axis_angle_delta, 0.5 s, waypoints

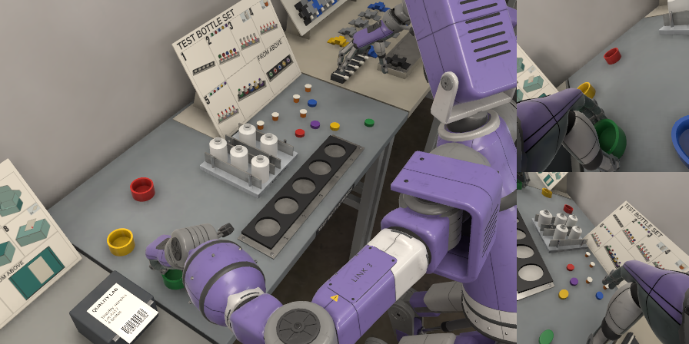R 449 -344 162, 0 0 -100, 87 50 0, 96, tips 15 -12 123, 24 105 124, 6 106 125, -10 40 66. L 498 397 25, 0 0 -100, -100 8 0, 54, tips 15 -9 125, 23 -78 126, 6 -78 125, -10 -40 66. Base. Camera -17 792 922, 42 -58 -70, -81 -58 -1

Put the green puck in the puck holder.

right position: 0.0 0.0 0.0; rotation: -0.90 0.43 0.00 0.5; thumb: 0.0 0.0 0.0; index: 0.0 0.0 0.0; middle: -0.1 0.0 0.0; ring: 0.0 0.0 0.0
left position: -1.5 -4.8 4.0; rotation: 0.04 0.06 -1.00 6.2; gripper: 3.6; thumb: 0.1 -2.3 -0.3; index: -0.1 1.3 -0.2; middle: 0.0 1.3 -0.3; ring: 0.0 0.0 -0.5
base: 0.0 0.0 0.0
